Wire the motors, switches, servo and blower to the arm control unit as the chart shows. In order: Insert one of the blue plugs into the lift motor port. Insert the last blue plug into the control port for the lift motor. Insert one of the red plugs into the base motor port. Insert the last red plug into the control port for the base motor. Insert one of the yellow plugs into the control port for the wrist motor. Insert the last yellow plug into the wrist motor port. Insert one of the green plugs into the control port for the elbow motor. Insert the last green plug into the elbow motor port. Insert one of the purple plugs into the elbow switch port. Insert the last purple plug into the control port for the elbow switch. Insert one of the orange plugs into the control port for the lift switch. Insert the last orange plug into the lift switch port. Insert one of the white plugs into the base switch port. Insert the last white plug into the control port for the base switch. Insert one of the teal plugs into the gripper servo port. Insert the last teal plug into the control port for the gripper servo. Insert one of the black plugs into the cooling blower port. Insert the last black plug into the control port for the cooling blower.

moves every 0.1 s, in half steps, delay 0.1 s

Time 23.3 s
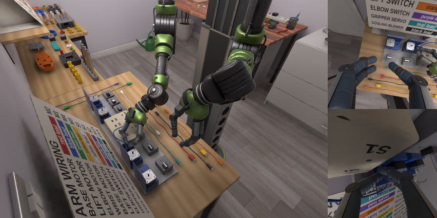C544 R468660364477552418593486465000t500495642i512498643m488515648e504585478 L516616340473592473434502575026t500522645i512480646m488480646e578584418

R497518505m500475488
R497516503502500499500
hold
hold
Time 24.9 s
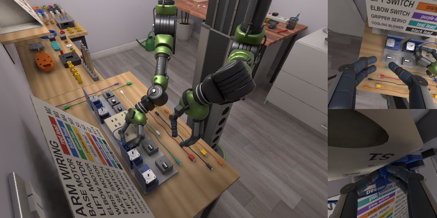C544 R468661364478551417593486466017t500483645i512518647m488518647e504585478 L516616340473593473434502575026t500522645i512480646m488480646e578584418

R502484512t500496501
R508468525t500496501
R515452535t500499500
R530444551498500501500t500501500
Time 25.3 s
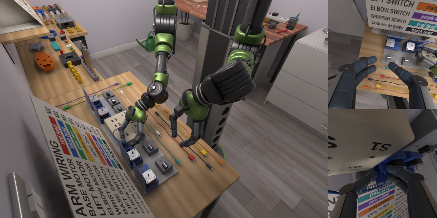C544 R470655369478552417593486466021t500480646i512518647m488518647e505585485 L516616340473593473434502575026t500522645i512480646m488480646e578584418

R542442562
R545450566496506495500 L497502509500506500500
R538462562492512488500 L491508519498514499500
R514478552487524479500 L481516533493526496500
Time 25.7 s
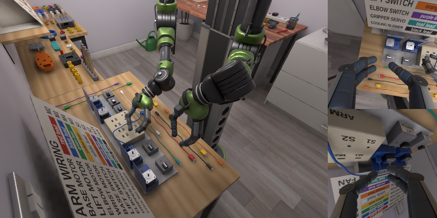C544 R476647379476551417591482463020t500481646i512518647m488518647e506586499 L516616341473593474436503577026t500522645i512480646m488480646e578584418

R490488543482534470500 L473522548488538495500
R462494534480544462500 L465528565484550496500
R444496530477550459500 L463532576482560497500
R436498530474554458500 L460534581482566497500
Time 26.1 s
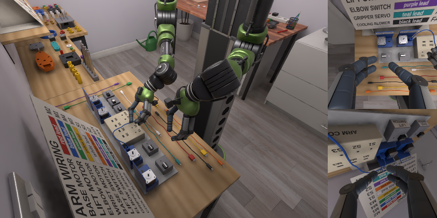C544 R470645386464546419570456444020t500481646i512518647m488518647e506585503 L509622353467591474465513593026t500522645i512480646m488480646e583583420

R435500533474556458500 L456534582482570497500
R438502536474558458500 L453532579485570498500
R438502538474558458500 L451532578485570500500
R443504540475558460500 L451530578486570502500
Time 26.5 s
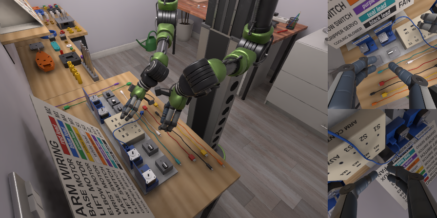C544 R458646392449545427533432435020t500481646i512518647m488518647e507585503 L500628368458589481507524597026t500522645i512480646m488480646e587583418

R446504542475558460500 L452528582488570502500
R451506544476558461500 L455526587489570504500
R453506546476560461500 L459528590490570503500
R458508548476560461500 L466530594490570503500
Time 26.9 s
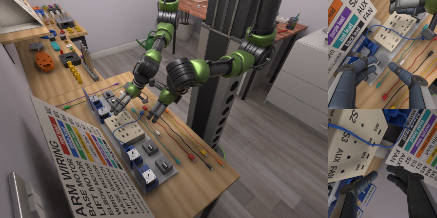C544 R450647400437548439497420440020t500481646i512518647m488518647e509585503 L493633381451587493542530586026t500522645i512480646m488480646e588584413

R462506547476560461500 L468530593492572502500
R467508548478560461500 L470534593492572502500
R471508549478560461500 L469540589494572502500
R475508547478560461500 L466548586496570499500
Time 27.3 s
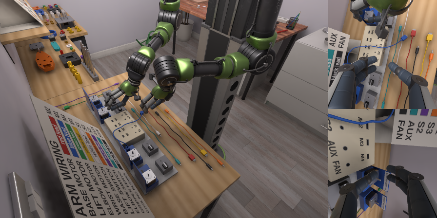C544 R443649409430556457458418462020t500481646i512518647m488518647e511585503 L487639398451587510574535558026t500522645i512480646m488480646e584585407

R481506548478560461500 L463552583497570497500
R487506546479558460500 L465554576499566496500
R491506545479558460500 L471554570501560496500
R496502541479558458500 L480552556501546496500
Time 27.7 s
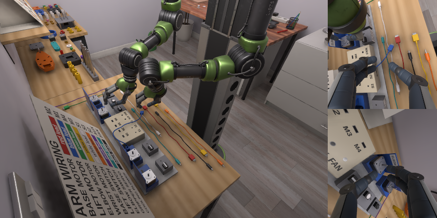C544 R441650417432569474430429494020t500481646i512518647m488518647e512585502 L481649412461588527591534523026t500522645i512480646m488480646e572586403

R499500538479558458500 L488546543501534496500
R504496534478558456500 L495538525499520498500
R507494531478558456500 L500526513
R512490526480556456500 L501516504500504500500
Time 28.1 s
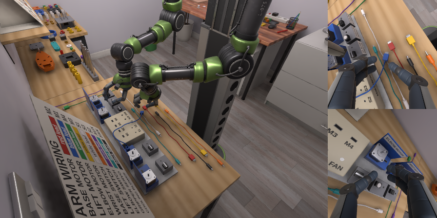C544 R441650424445583486418451530020t500481646i512518647m488518647e514585501 L480656418467588533594532508026t500522645i512480646m488480646e566586403

R515486523480554454500
R516480518479554452500
R517476516477552453500
R516472512478546456500
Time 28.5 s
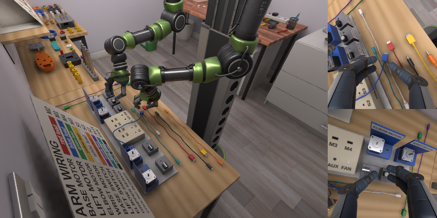C544 R445647428470595488426485565020t500481646i512518647m488518647e515585500 L479657418467588534594532507026t500522645i512480646m488480646e566586403

R516472510482538462500
R512476507487528471500
R509482503492518480500
R506490500495510489500
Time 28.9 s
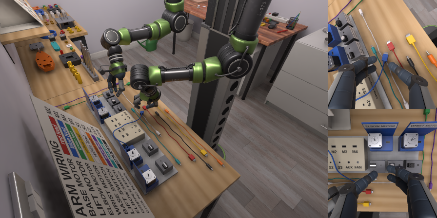C544 R447643429485598484437503577020t500481646i512518647m488518647e516585499 L480657418467588534594532507026t500522645i512480646m488480646e566586403

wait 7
R502500501
hold
hold
R504498501499502498500 L502496499500494500500
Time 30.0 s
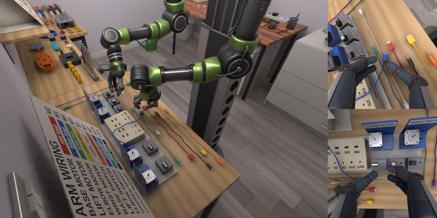C544 R447643428486598484437504578020t500481646i512518647m488518647e516585499 L480657418467588534594532507026t500522645i512480646m488480646e566586403

R504496501 L503490495500486500500
R504494501499504496500 L505484490502474499500
R504494501498504494500 L509476487503464497500
R506494500498504494500 L514468483505452496500
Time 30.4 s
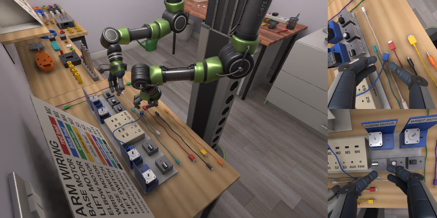C544 R448643428488598483439506579020t500481646i512518647m488518647e516585499 L480655417464588530593531520026t500522645i512480646m488480646e569586403

R506494498499504496500 L518458482506444494500
L524454482508438491500
L528450483509436489500
L535448485511436488500
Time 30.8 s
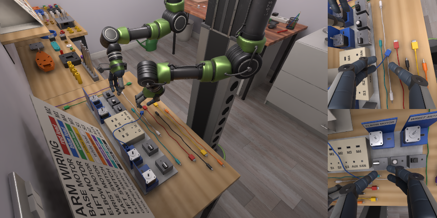C544 R448642428489598483441507580020t500481646i512518647m488518647e516585499 L483648414460589520583526549026t500522645i512480646m488480646e577586404

L538448488513438488500
L538452493513446488500
L534458496513456488500
L527468498510468491500
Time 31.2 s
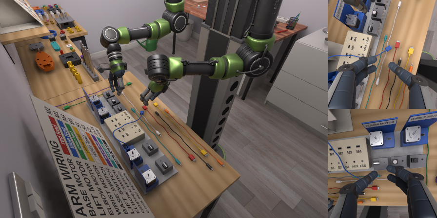C544 R448642428489598483441507580020t500481646i512518647m488518647e516585499 L489639411461591512561516578026t500522645i512480646m488480646e586585406

L519478500508478493500
L511488501505488496500
hold
L502498501
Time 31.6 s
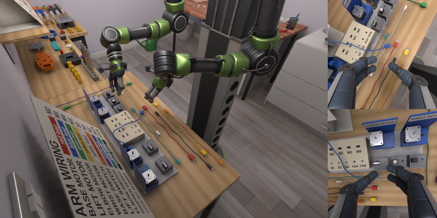C544 R448642428489598483441507580020t500481646i512518647m488518647e516585499 L492636411463592512551509586026t500522645i512480646m488480646e588584407

hold
hold
B500504500
B500516500
B500528500
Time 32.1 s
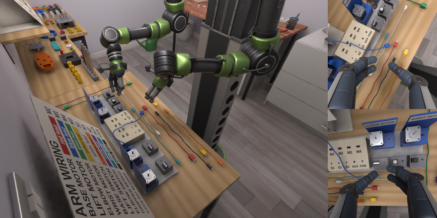C544 R449642427489598482441508580020t500481646i512518647m488518647e518585497 L493636410464592511551510585026t500522645i512480646m488480646e590584404

R506498494500500500500 B500532499
B500525500
R504498499
hold
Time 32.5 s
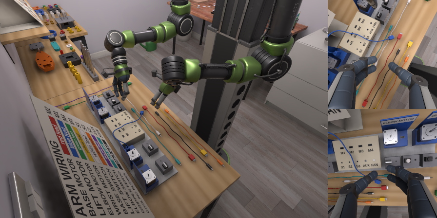C544 R457642416489598483441507580020t500481646i512518647m488518647e524585488 L501636399463592513551509586026t500522645i512480646m488480646e596584396

hold
L491498513498500499500
hold
hold
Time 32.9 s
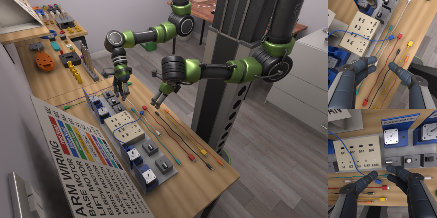C544 R455642420490598482441509580020t500481646i512518647m488518647e523585489 L498636402464593511551510585026t500522645i512480646m488480646e595584397

hold
hold
hold
hold
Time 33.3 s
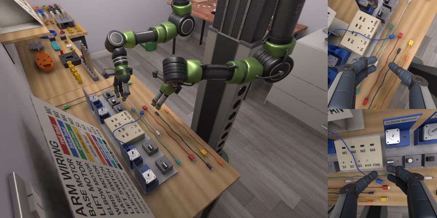C544 R456642418489598483441508580020t500481646i512518647m488518647e523585489 L500636400463592512551509586026t500522645i512480646m488480646e595584397

hold
hold
R497500511499506498500 L499500502499506502500
R494502521499512498500 L493502504498514507500
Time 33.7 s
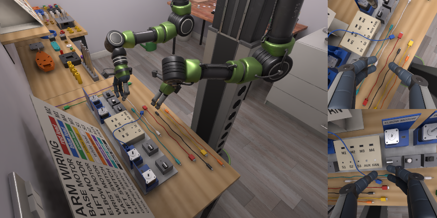C544 R455642419490598482441508581020t500481646i512518647m488518647e524585489 L499636401463592512552510585026t500522645i512480646m488480646e595584397

R488506535499518496500 L482504510498526513500
R486508542498522494500 L471508515497536518500
R486508542498522494500 L461512522496548522500
R490506535499518496500 L454518529497558526500
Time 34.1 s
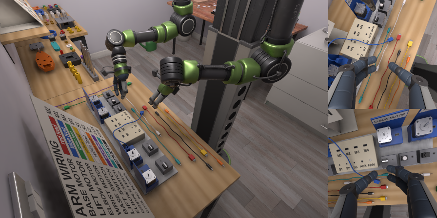C544 R453643424491598482450511586020t500481646i512518647m488518647e526585489 L495637403458589517564516576026t500522645i512480646m488480646e591585395

R494502523499512498500 L453530531501564525500
L453542531504566520500
L452552527507568515500
R502500499 L454558527510568512500
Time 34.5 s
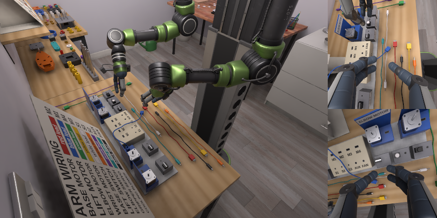C544 R452644428491598483457512589020t500481646i512518647m488518647e528584489 L486643409456583535585526546026t500522645i512480646m488480646e579586393

L460560525513564509500
L470558524514558506500
L481550520513546502500
L491544513511534501500
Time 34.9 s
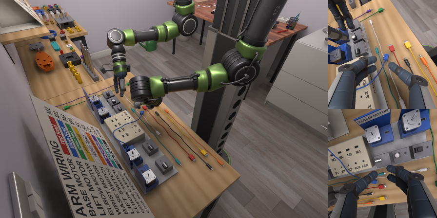C544 R452644428491598483457512589020t500481646i512518647m488518647e528584489 L480653414470577556595528513026t500522645i512480646m488480646e561584391

L498534507506520500500
L501526504
L502514501
hold
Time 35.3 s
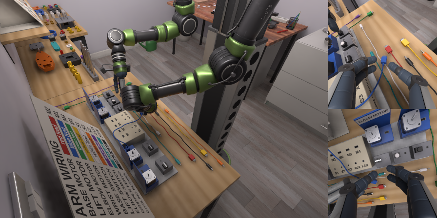C544 R452644428491598483457512589020t500481646i512518647m488518647e528584489 L479659415477575563596527502026t500522645i512480646m488480646e555583390

hold
hold
L502504506494498500500
L502508512485496500500
L500514521473492500500
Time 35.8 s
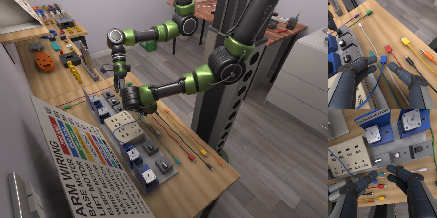C544 R452644428491598483457512589020t500481646i512518647m488518647e528584489 L479661416477577560596527503026t500522645i512480646m488480646e556583391

L500518527463488501500
L499522530461486502500
L499524525463486503500
L498526515473490502500
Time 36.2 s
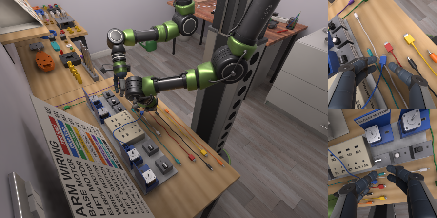C544 R452644428491598483457512589020t500481646i512518647m488518647e528584489 L478664420473587541596528503026t500522645i512480646m488480646e559584394

L500526506484494501500
L500524500
L499518498498500501500
L499510498
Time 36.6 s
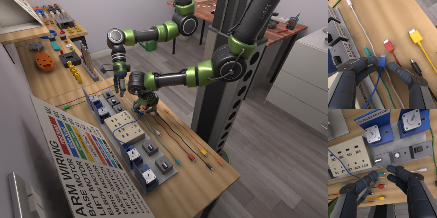C544 R452644428491598483457512589020t500481646i512518647m488518647e528584489 L478669421471590532595529504026t500522645i512480646m488480646e558584395

L502504499
hold
hold
Lt500496500i500504500m500504500
hold
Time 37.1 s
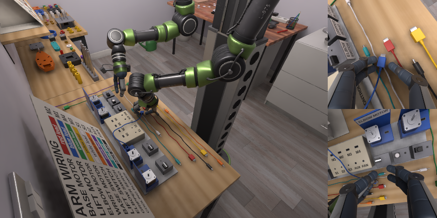C544 R452644428491598483457512589020t500481646i512518647m488518647e528584489 L478670421471590532595530503023t500521645i512481646m488481646e558583395

Lt500496500
Lt500496500i500504500m500504500
Lt500496500i500504500m500504500
Lt500496500i500504500m500504500
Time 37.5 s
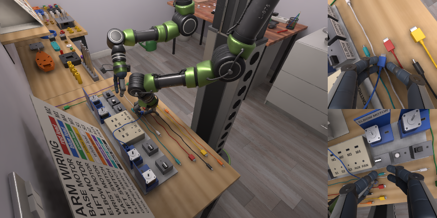C544 R452644428491598483457512589020t500481646i512518647m488518647e528584489 L478670421471590532595530504015t500517645i512485646m488485646e558583395

Lt500496500i500504500m500504500
Lt500496500i500504500m500504500
Lt500498500i500504500m500504500
Lt500499500i500499500m500501500
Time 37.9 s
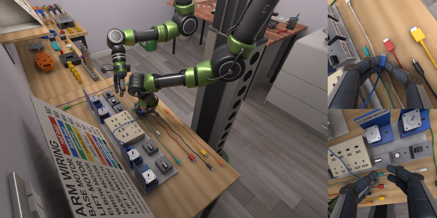C544 R452644428491598483457512589020t500481646i512518647m488518647e528584489 L478670421471590532595530503009t500514646i512488647m488488647e558583395

Lt500489496i500508497m500508497
Lt500479490i500515493m500516493
Lt500473485i500521490m500522490
hold
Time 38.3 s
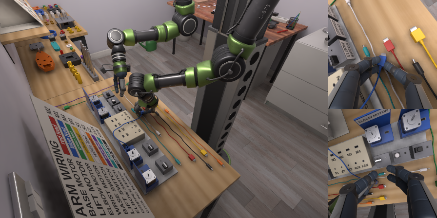C544 R452644428491598483457512589020t500481646i512518647m488518647e528584489 L478670421471590532595530503006t500511644i512488647m488488647e558583395

hold
Lt500477487i500522489
Lm500522489
hold
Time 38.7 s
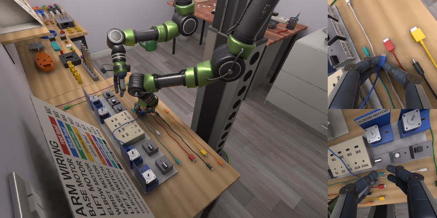C544 R452644428491598483457512589020t500481646i512518647m488518647e528584489 L478670421471590532595530503005t500509643i512487647m488487647e558583395

L502494499
L502488499
L502476499
L502462501
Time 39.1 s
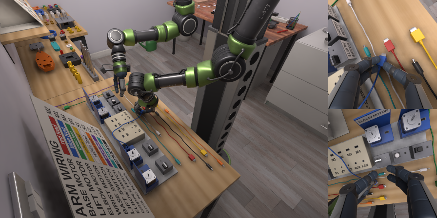C544 R452644428491598483457512589020t500481646i512518647m488518647e528584489 L478667421471590532595530503005t500509643i512487647m488487647e558584395

L502458501
L502462501
L502476499
L502488499
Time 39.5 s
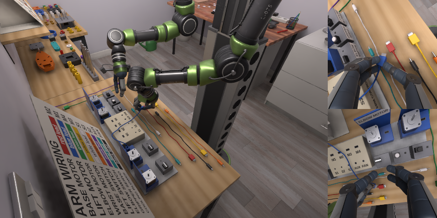C544 R452644428491598483457512589020t500481646i512518647m488518647e528584489 L478662421471590532595530503005t500509643i512487647m488487647e561584395

hold
L502498501
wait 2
L502496499
L502494499
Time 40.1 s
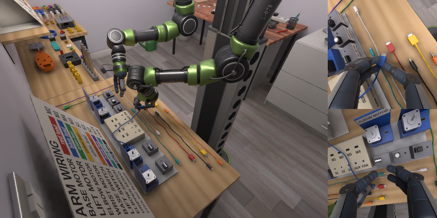C544 R452644428491598483457512589020t500481646i512518647m488518647e528584489 L478661421471590532595530503005t500509643i512487647m488487647e561584395

L505490496502500501500
L512486490504500501500
L527488477511502501500
L543496464517504501500
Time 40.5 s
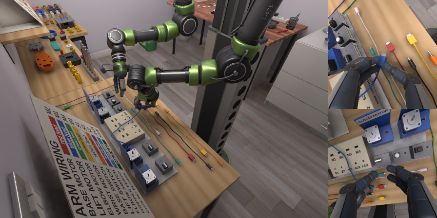C544 R452644428491598483457512589020t500481646i512518647m488518647e528584489 L479659419471589534595530504005t500509643i512487647m488487647e563585394

L564512451528504502500
L573524446534502502500
L574536448534500502500
L564542457532498501500
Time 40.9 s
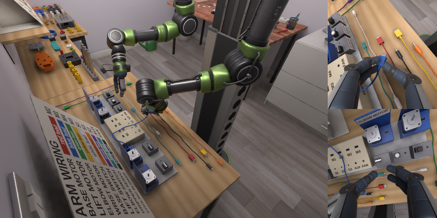C544 R452644428491598483457512589020t500481646i512518647m488518647e528584489 L491662410471581551595529508005t500509643i512487647m488487647e572586392

L550542472523498501500
L533536484516496499500
L517526493
L508518498t500479488
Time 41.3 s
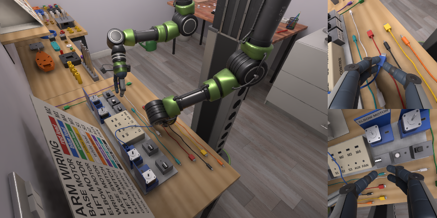C544 R452644428491598483457512589020t500481646i512518647m488518647e528584489 L498669406470574560595528513005t500509643i512487647m488487647e573586392

Lt500486493i500515493m500516493
Lt500501499i500502497m500503497
Lt500512502i500493499m500494499
Lt500514503i500491500m500492500
